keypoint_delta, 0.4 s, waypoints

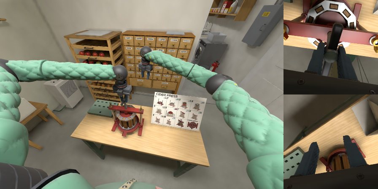R 32 449 726, 0 100 0, 85 0 -53, 45. L -121 471 462, 0 100 0, 97 0 -26, 23. Camera 802, 0 67 74, 100 0 0

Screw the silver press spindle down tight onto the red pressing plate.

R501500500498499500498500499 L498501500538499491464500510
